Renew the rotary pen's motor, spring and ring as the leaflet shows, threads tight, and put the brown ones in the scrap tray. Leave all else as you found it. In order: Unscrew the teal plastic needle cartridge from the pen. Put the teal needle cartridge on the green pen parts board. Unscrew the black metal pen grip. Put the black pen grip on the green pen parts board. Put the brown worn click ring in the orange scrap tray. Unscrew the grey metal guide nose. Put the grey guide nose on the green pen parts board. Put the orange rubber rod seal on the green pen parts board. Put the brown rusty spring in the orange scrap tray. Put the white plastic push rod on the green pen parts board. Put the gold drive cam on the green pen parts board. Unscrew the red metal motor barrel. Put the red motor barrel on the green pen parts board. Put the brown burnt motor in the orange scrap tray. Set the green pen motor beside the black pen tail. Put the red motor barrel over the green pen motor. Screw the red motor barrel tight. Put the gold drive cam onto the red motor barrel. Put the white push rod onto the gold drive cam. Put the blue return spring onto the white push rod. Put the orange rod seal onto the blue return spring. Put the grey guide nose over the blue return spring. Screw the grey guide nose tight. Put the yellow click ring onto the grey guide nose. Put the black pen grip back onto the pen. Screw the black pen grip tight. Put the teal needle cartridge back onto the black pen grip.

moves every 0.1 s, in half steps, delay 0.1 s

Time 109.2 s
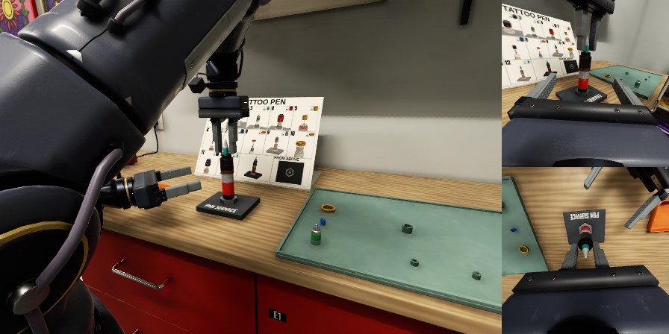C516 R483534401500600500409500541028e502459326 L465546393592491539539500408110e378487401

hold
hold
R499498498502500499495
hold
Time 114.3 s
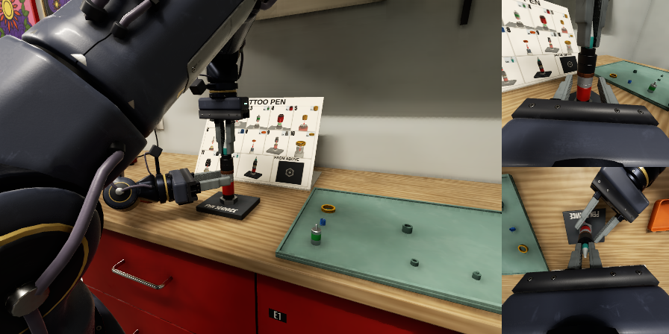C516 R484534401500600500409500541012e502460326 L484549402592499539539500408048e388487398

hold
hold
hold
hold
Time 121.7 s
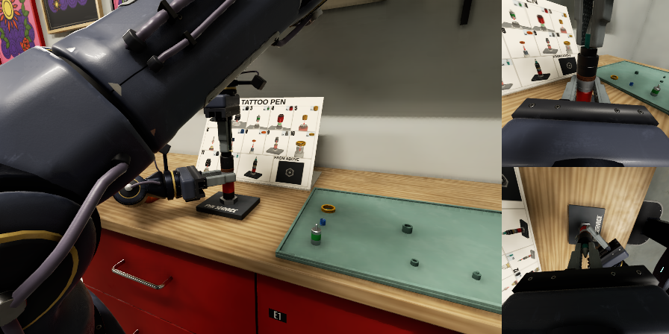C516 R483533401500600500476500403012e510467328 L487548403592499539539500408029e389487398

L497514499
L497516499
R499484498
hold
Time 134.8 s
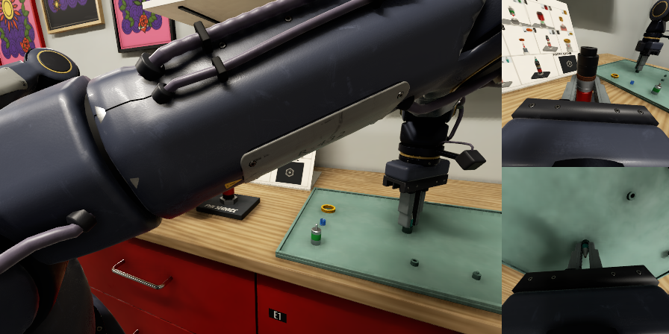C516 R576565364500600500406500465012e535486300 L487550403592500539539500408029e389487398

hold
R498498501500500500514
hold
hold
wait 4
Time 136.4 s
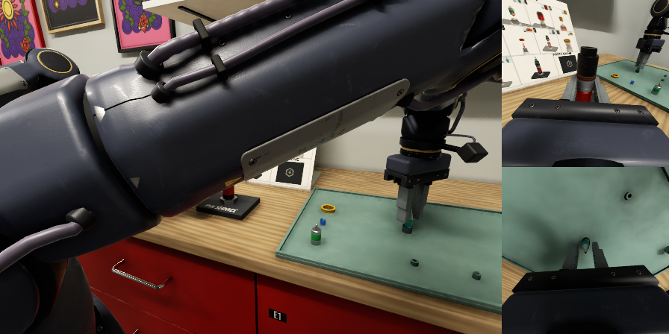C516 R577559364500600500406500465026e534484299 L487550403592501539539500408029e389487398

R497466499
R497478499
hold
hold
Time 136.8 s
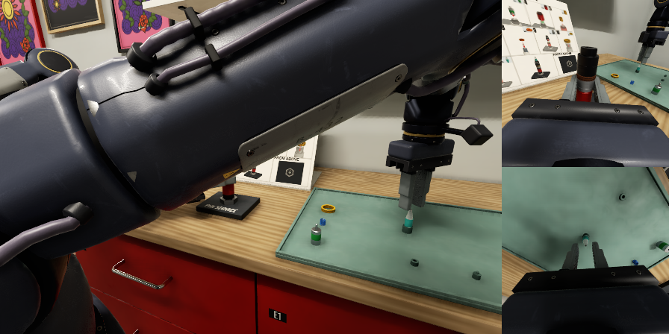C516 R576555364500600500406500465026e534482300 L487550403592500539539500408029e389487398

hold
R497490499500516500504
R493480499500532500500
R487470501500536500500
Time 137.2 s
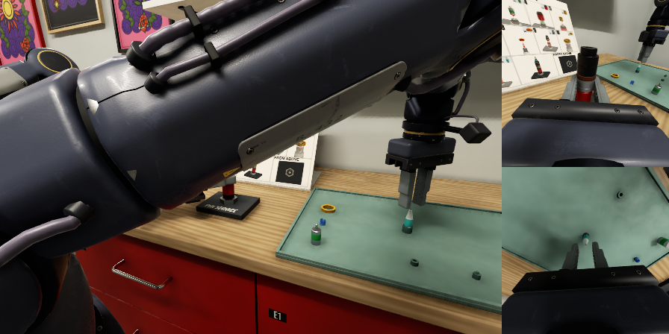C516 R576553364500600500403500476026e533481300 L487550403592501539539500408029e389487398

R480466504500538500500
R470462511500538500500
R459460515500538500500
R451466517500538500500
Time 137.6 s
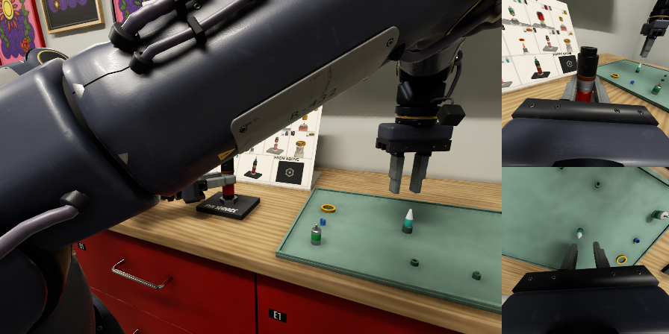C516 R571546367500600500400500504030e530475300 L487550403592500539539500408029e389487398

R449468517500538500500e486476502
R446470521500538500505
R446474521500538500503
R445478519500538500500
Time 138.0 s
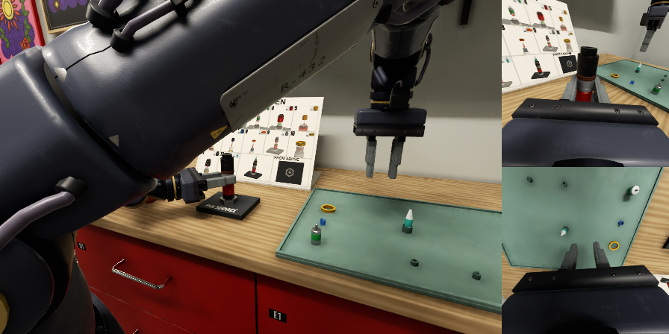C516 R560540371500600500405500532035e526469300 L487550403592500539539500408029e389487398

R445478519500538500500
R443478520500538500500
R444480521500538500500
R444482521500538500500
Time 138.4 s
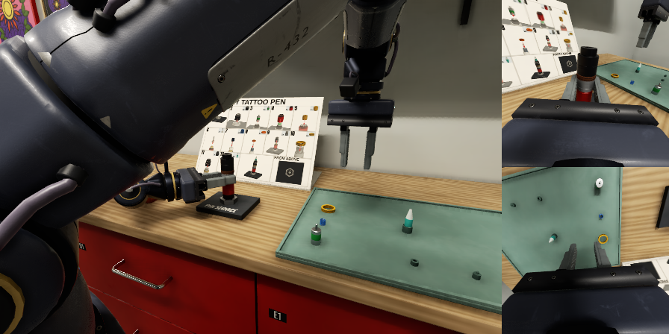C516 R548536375500600500418500557033e522464302 L487550403592500539539500408029e389487398

R445484519500538500503
R445484519500538500500e488490512
R446486521500538500505
R444488521500538500500
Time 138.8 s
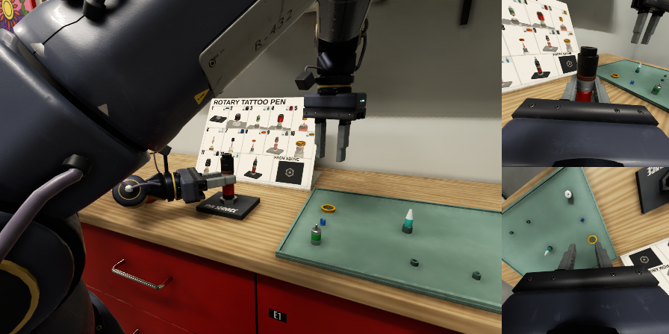C516 R537533380500600500437500578038e518461305 L487550403592500539539500408029e389487398

R441488520500538500500
R441488520501538502500
R443490520500538500500
R443490520500538500500
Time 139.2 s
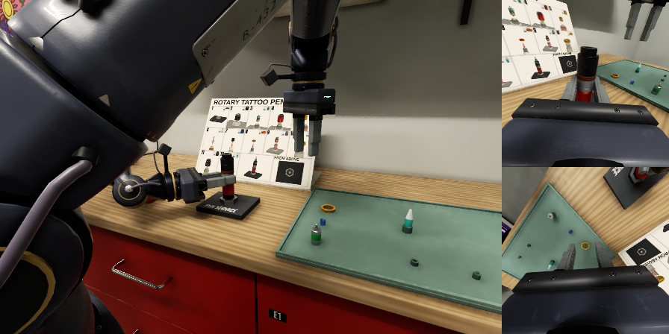C516 R525531384500600499461500592038e514458308 L487550403592500539539500408029e389487398

R441490520500538500503
R443492520502536499500
R443494520502538499504
R441492520500540500500e484500524
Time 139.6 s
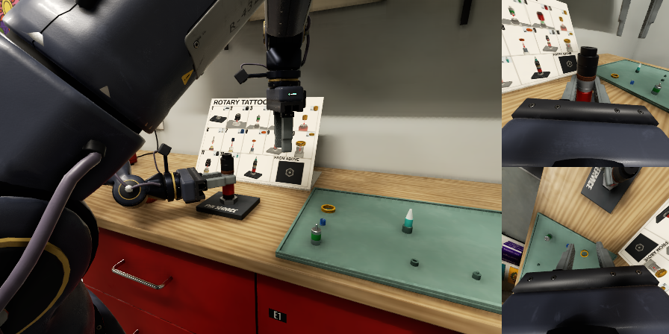C516 R513530389500600500489500599042e509455312 L487550403592500539539500408029e389487398

R442492522500538500500
R444494521500538500500
R444496521501538502500
R446498521500538500506
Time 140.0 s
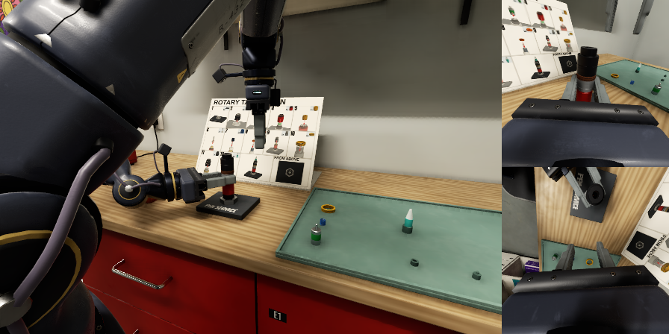C516 R501529394500600500518500598042e505455317 L487550403592500539539500408029e389487398

R443498520500538500504
R443502520500536500500
R448504520502536499500
R453504518502538499500
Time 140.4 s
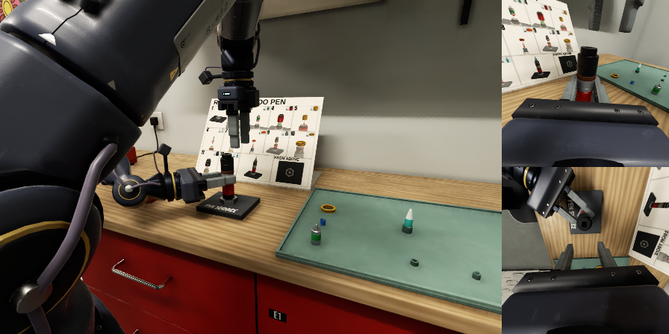C516 R490529399500600500544500590046e499454322 L487550403592500539539500408029e389487398

R458504513500538500500
R470508511500538500500
R483510505500536500500e495506513
R492516501500522500505
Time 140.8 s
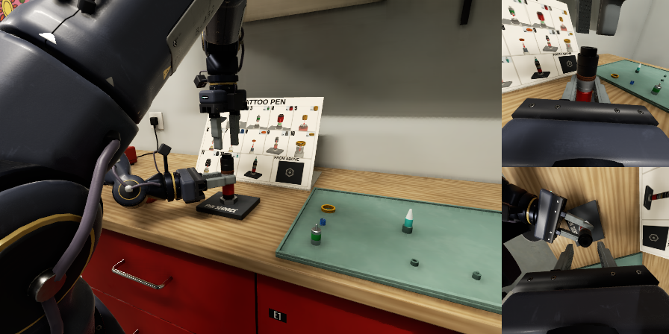C516 R483531401500600500568500574046e495454326 L487550403592500539539500408029e389487398

R497524499
R499538498
R499548498
R499542498
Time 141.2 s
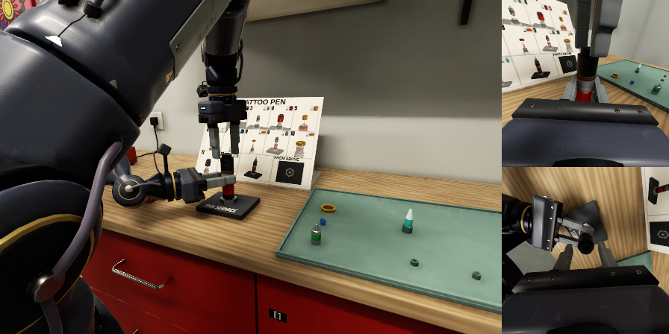C516 R483539402500600500570500572051e496456328 L487550403592500539539500408029e389487398

R498530496500500500497
R498514496
hold
hold
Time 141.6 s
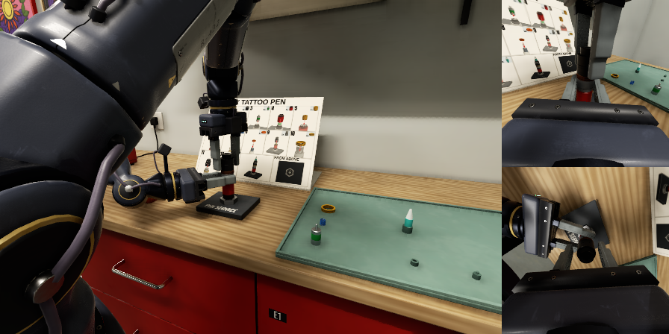C516 R483543401500600499570500572048e497457329 L487550403592500539539500408029e389487398

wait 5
R499500498
hold
hold
R499498498
hold
hold
R502498499
R504498498502500499460
R501498497500500500460
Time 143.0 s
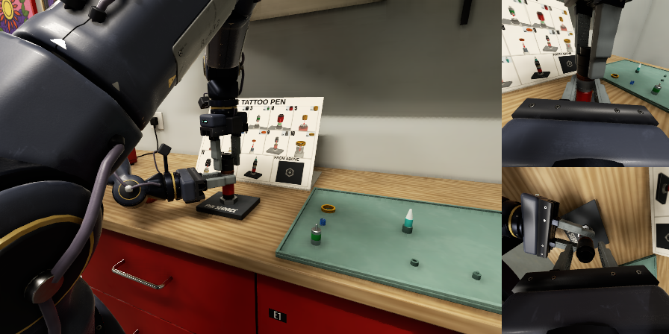C516 R484543401500600500570500572048e497457329 L487550403592500539539500408029e389487398

R499498498500500500460
hold
R499498498502500499467
hold
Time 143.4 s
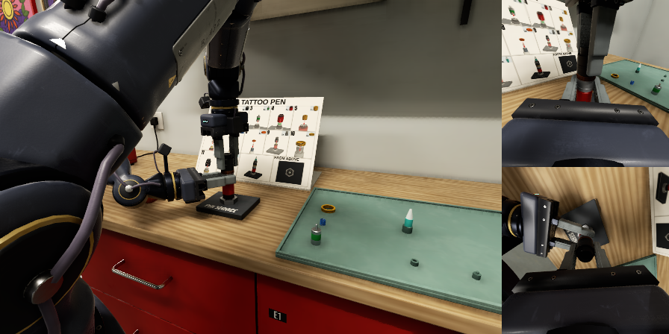C516 R484543401500600500570500572032e497457329 L487550403592500539539500408029e389487398

hold
R500500500500500500500
hold
hold
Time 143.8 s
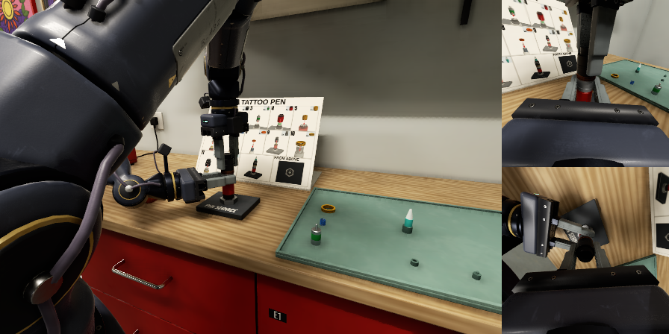C516 R484543401500600500570501572031e497457329 L487550403592501539539500408029e389487398

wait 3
R499496498502486499500
R499494498502470499500
R499494498502464499500
R499494498500460500500
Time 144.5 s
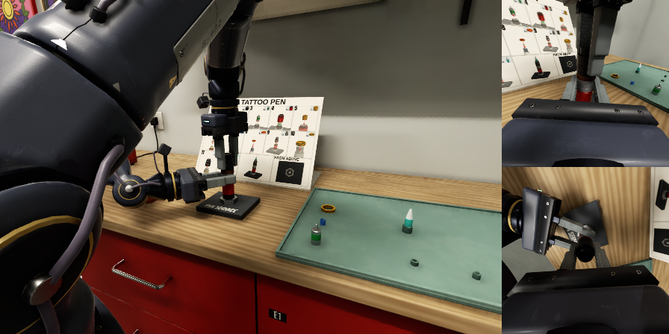C516 R484543401499600500559500580031e498458328 L487549403592500539539500408029e389487398

R499496498499448498500e514514503
R497496499499436498500
R499496498500430500500 L497500499501500502500
R499496498500430500500
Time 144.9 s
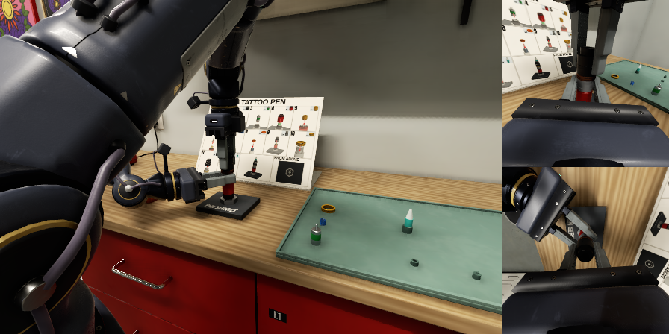C516 R484543401500600500523500597031e501460328 L487549403592500539539500408029e389487398

R499498498500428500500
R499498498499428498500
R499496498499428498500e517516504 L497500499
R499496498499428498500
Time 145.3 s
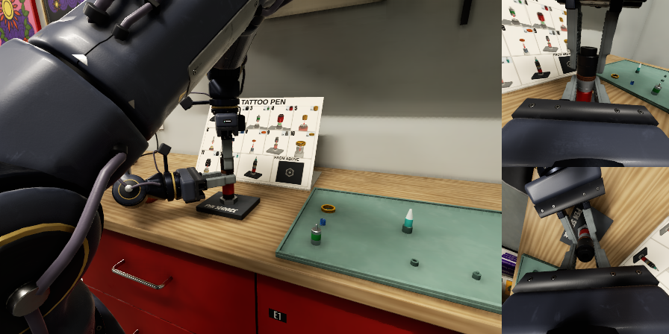C516 R484543402499600500470500595031e504462328 L487549403592500539539500408029e389487398

R499496498500430500500
R499498498500430500500
R499496498499428498500
R498496496499428498500e512518503
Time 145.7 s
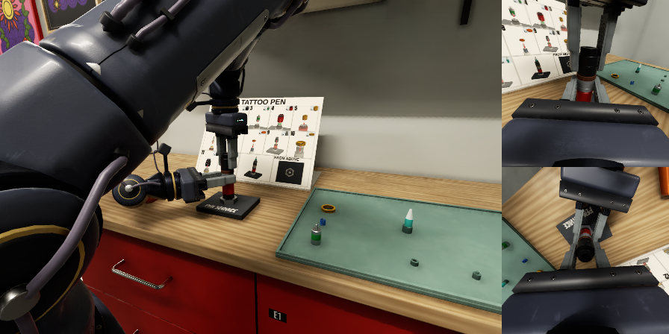C516 R484543402499600500426499567031e506465329 L487549403592500539539500408029e389487398

R500496496499428498500
R500496496499430498500
R500496496499430498500
R500496496499430498500
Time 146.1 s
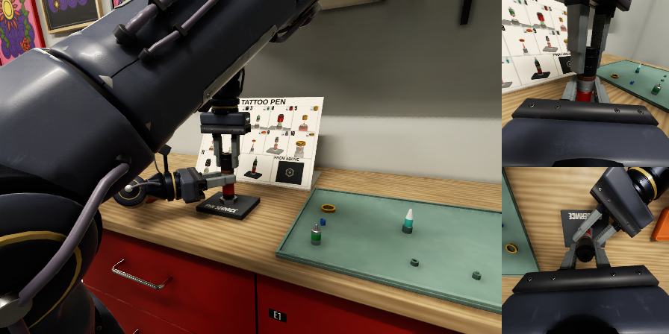C516 R484543402499600501402499520031e509468328 L487549403592500539539500408029e389487398

R500498496499430498500e511518506
R500498496498430496500
R502498495498428496500
R502498495498430496500
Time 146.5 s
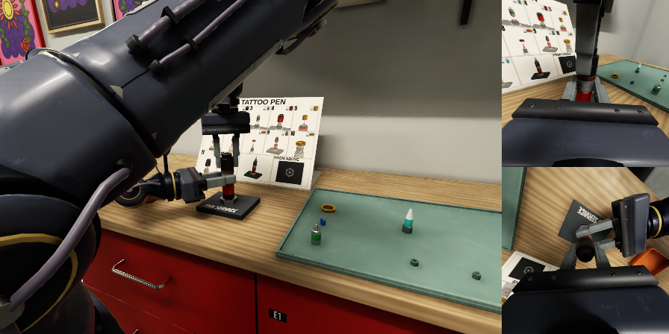C516 R483543402499600501405499468031e511471329 L487549403592500539539500408029e389487398

R503498497498430496500e509518507
R503498497498430496500
R503498497499430498500
R503498497501430497500
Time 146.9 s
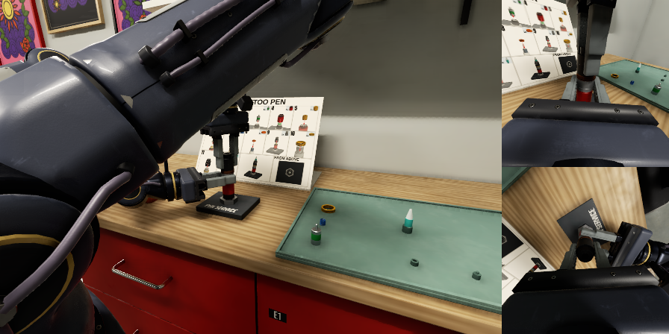C516 R483543402499600500434499425031e514474329 L487550403592500539539500408029e389487398

R503498497501430497500
R503498497500432496500e507518506
R502498499500444496500
R502498499499460498500
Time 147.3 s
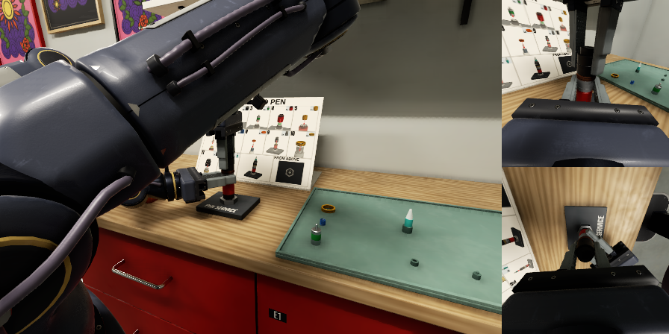C516 R483543401499600500479500402031e515477330 L487550403592500539539501408029e389487398

R502496499501478497500
hold
hold
hold
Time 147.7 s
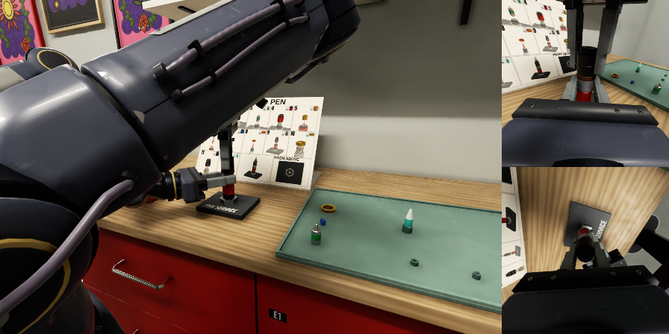C516 R483543401499600500493500400031e515477330 L487550403592501539539500408029e389487398

R499496498501486497500
R499496498501470497500
R499496498501464497500
R499496498499462498500
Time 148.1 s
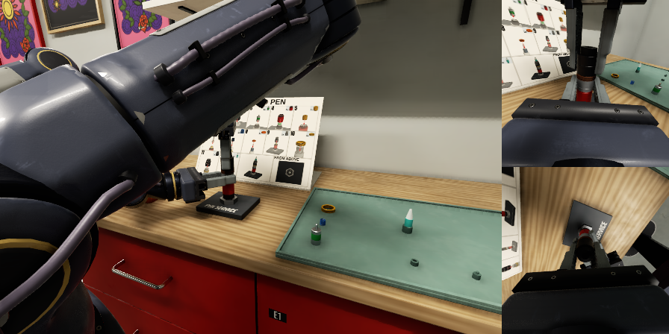C516 R483543401499600500508500400031e516478330 L487549403592500539539500408029e389487398

R499496498499448498500e504514505
R499496498501434497500
R499496498502428499500
R499496498500426500500
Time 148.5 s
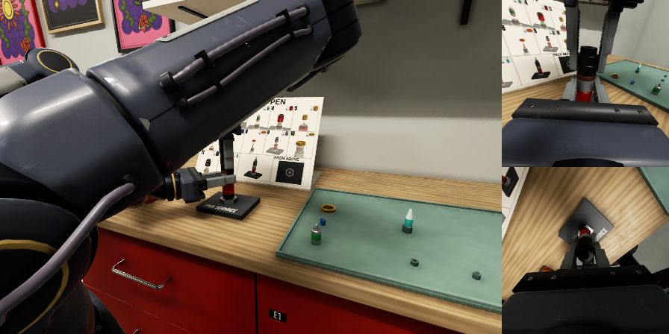C516 R483543401499600500548500412031e517480330 L487549403592500539539500408029e389487398

R499496498499428498500e505516507
R499496498501426497500
R500496500502426499500
R500496500500428500500
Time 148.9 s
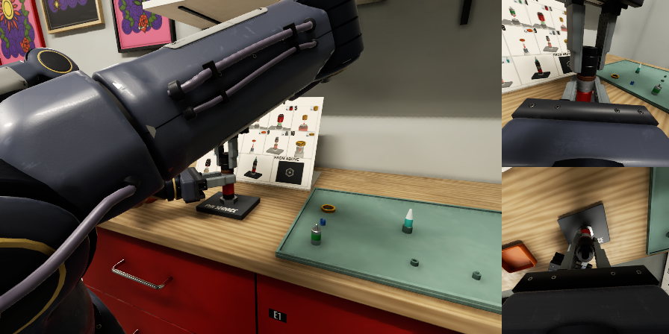C516 R483543401500600500587500450031e518483331 L487549403592500539539500408029e389487398

R500496500500426500500e502518506
R497498499502428499500
R497498499502440499500
R497496499501458497500
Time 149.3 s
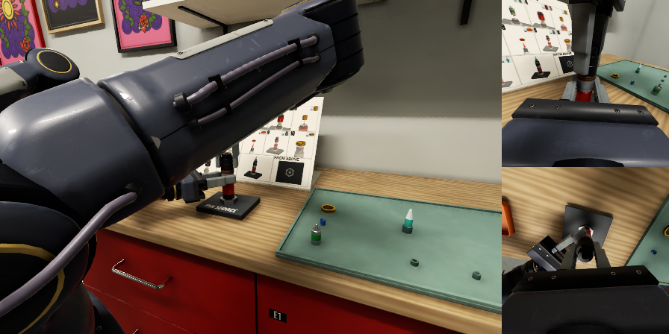C516 R483543401499600500600501500031e519486331 L487550403592500539539500408029e389487398

R497496499499476498500
hold
hold
R497496499502500499514
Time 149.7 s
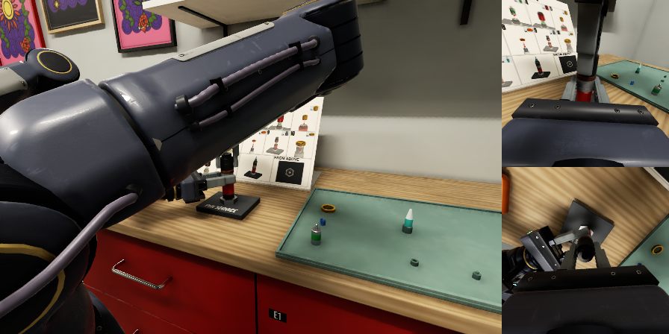C516 R483543401500600500599500515031e519486331 L487550403592500539539499408029e389487398

R497496499502500499511
hold
hold
hold
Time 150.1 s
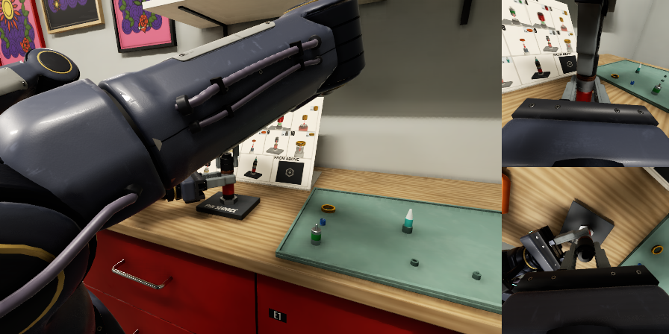C516 R483543401500600500599500515037e519486331 L487550403592500539539500408029e389487398

hold
R499500498500504500500
R501502497500516500500e502508504
R501504497500530500500
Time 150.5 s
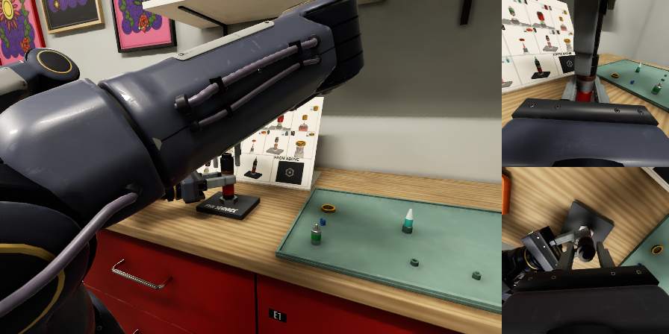C516 R483543401500600500599500513042e519486331 L487550403592501539539500408029e389487398

R499504498500544500500
R497500499500554500500
R497498499500576500500
R499498498500596500500e494488500
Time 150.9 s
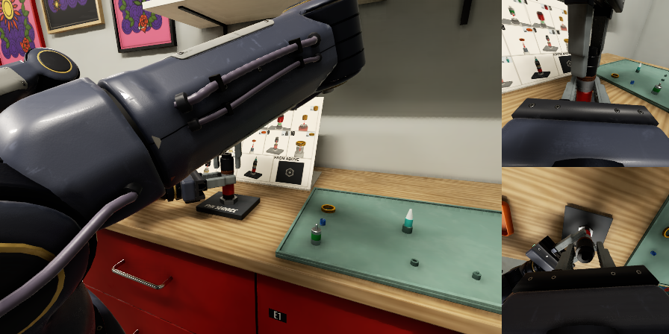C516 R483543401500600500598500478042e518484331 L487550403592501539539500408029e389487398

R499498498500608500500
R499500498500608500500
R497498499500608500500e490484502
R497496499500608500500
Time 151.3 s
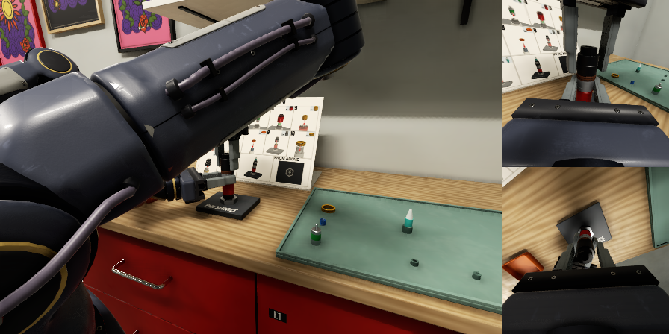C516 R484544401500600500554500416042e517480330 L487550403592501539539500408029e389487398

R497498499500608500500
R499498498500610500500e489484500
R497498499500608500500
R498498496500608500500
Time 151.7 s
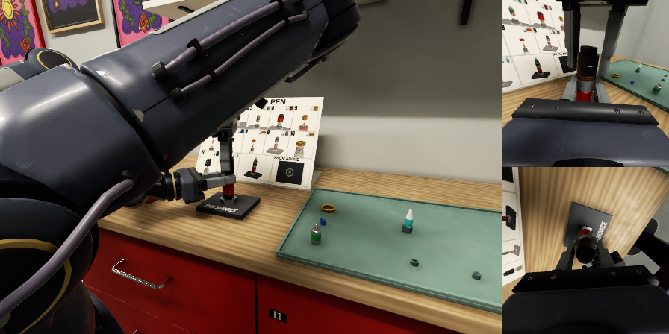C516 R483543401500600500476500403042e515476330 L487550403592501539539500408029e389487398

R499498498500608500500e487482501
R497498499500608500500
R497498499500606500500
R498498496500610500500e487484501
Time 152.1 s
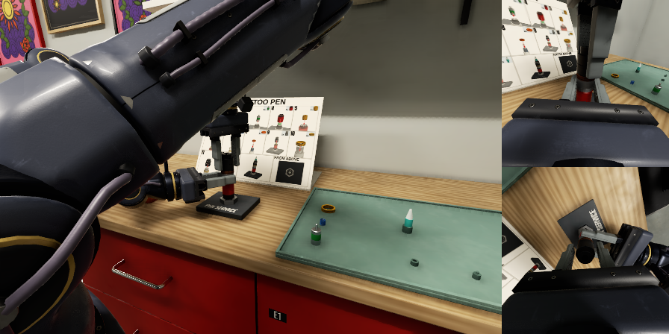C516 R484543402500600500414500449042e511471329 L487550403592501539539500408029e389487398

R499498498500610500500
R499498498500608500500
R499498498500608500500
R499498498500608500500e486486502
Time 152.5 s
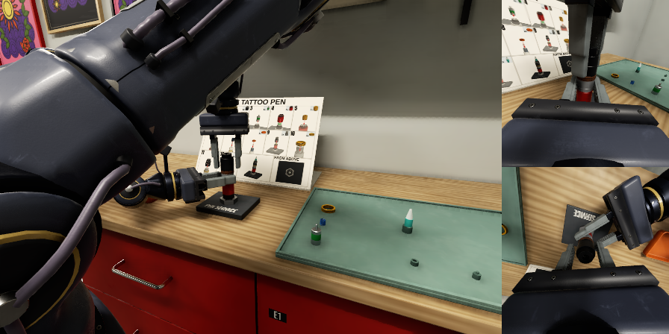C516 R484543401500600500404500527042e508466329 L487550403592501539539500408029e389487398

R499498498500608500500
R497500499500610500500
R497498499500608500500
R497498499500608500500e483488501
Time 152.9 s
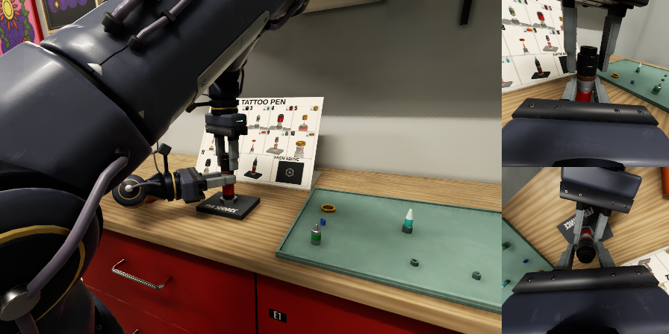C516 R484544401500600500452500588042e504462329 L487550403592501539539500408029e389487398

R499498498502610499500
R498498496500606500500
R497496499500608500500e479486502
R497498499500602500500
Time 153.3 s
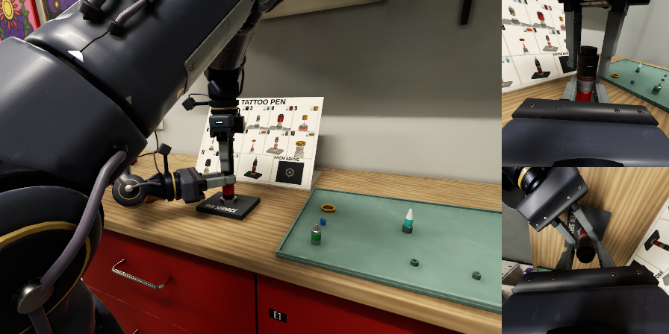C516 R484543401500600500531500595042e499459329 L487550403592501539539500408029e389487398

R499498498500586500500
R499498498500562500500
R497498499502534499500
hold
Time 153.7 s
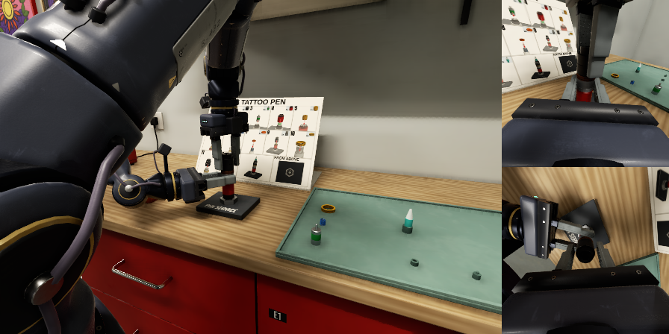C516 R484543401499600500577501564042e496457329 L487550403592501539539500408029e389487398

R499498498
hold
hold
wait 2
R497498499500500500460
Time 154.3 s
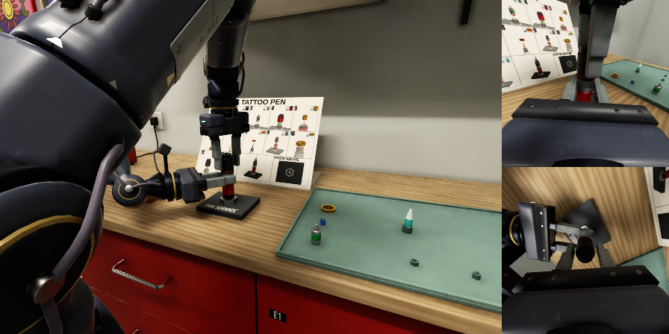C516 R484543401500600500578500562042e496457328 L487550403592501539539500408029e389487398

R497498499500500500460
R499498498500500500460
R499500498500500500462
hold
hold
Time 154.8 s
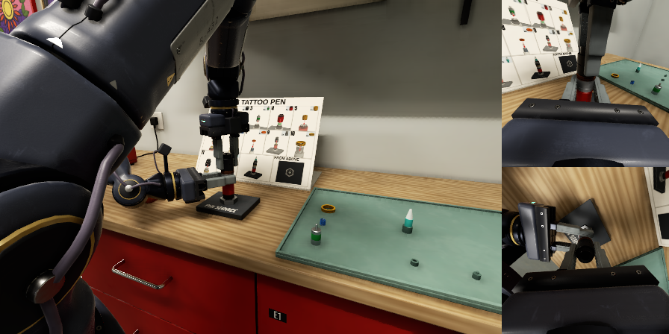C516 R484543401499600500578500562031e496457329 L487550403592501539539500408029e389487398

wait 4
R499496498499484498500
R499492498499468498500e512508502
R499492498500464500500
R501494497500464500500
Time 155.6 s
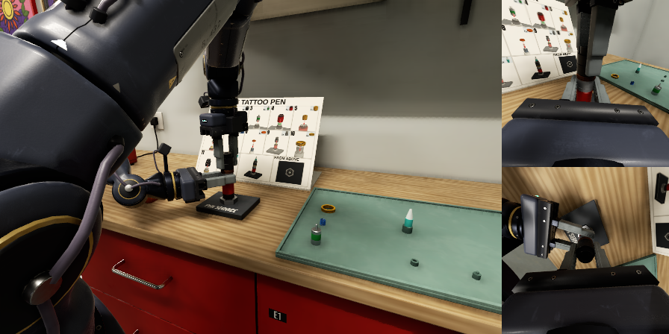C516 R484543401500600500566500575031e498458328 L487549403592501539539500408029e389487398

R499496498500452500500
R499494498499438498500
R499494498499434498500
R499496498500432500500
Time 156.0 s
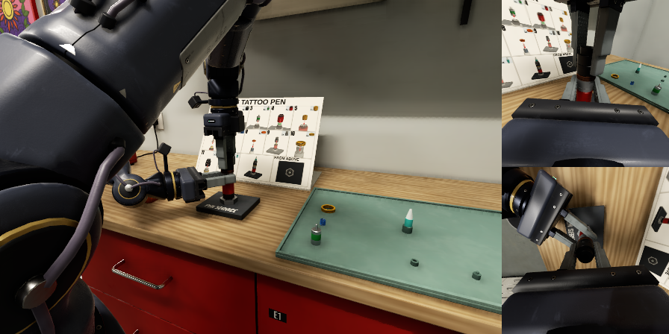C516 R484543401500600500529500596031e500459328 L487549403592500539539500408029e389487398

R499496498500432500500e517516504
R499496498499432498500
R499496498499432498500
R499496498499430498500
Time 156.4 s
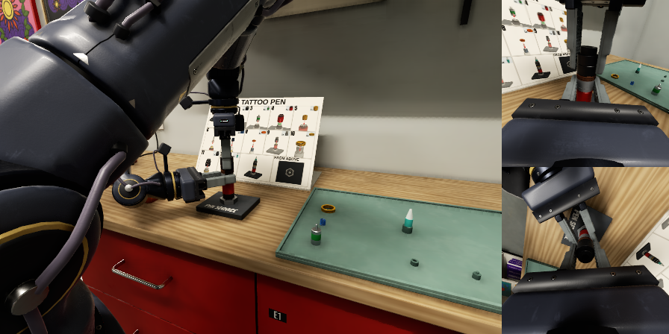C516 R483543401499600500479500598031e503462328 L487549403592500539539500408029e389487398

R501496497499432498500
R501496497499432498500e514518503
R501496497499434498500
R501496497499434498500
